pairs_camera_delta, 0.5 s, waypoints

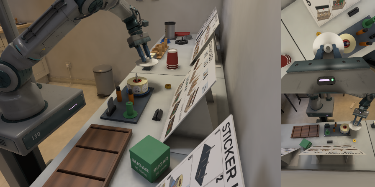R 29 -175 965, 38 91 14, -70 38 -61, 29. Camera 1235, -6 -87 -48

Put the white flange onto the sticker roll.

position x=-50 y=+52 z=-51 rotation rx=+0.3 ry=+2.7 rz=+2.1 grip=-10
